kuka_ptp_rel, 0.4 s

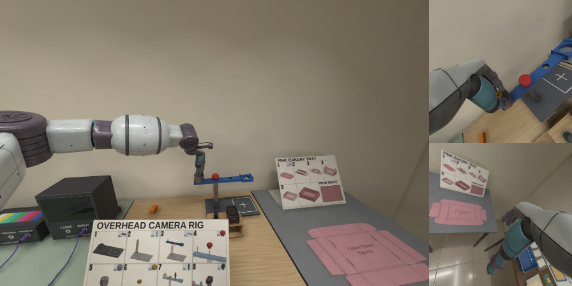R joints 35 95 14 101 91 -75 13, 619 -607 1246, 0 0 -100, 100 0 0, 119, tips 21 -13 152, 30 130 154, 6 130 155. L joints 143 59 -120 99 69 -62 65, 816 399 1075, 0 0 -100, -95 -32 0, 17, tips 23 -40 153, 30 -76 154, 6 -79 154. Torso joints 448. Base. Head 25 17. Camera 216 39 1450, 87 40 -30, 42 -91 0

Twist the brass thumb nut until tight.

R: PTP_REL {A1 -0.01, A2 -0.08, A3 -0.05, A4 0.05, A5 -0.08, A6 -0.01, A7 0.03}
L: PTP_REL {A1 -3.24, A2 3.22, A3 3.93, A4 -4.97, A5 20.05, A6 11.29, A7 -43.96}
L: GRIP(1.5)
L: SET_thumb({thumb_x -0.3, thumb_y -1.4, thumb_z 0.1})
L: SET_index({index_x -0.2, index_y 1.3, index_z -0.5})
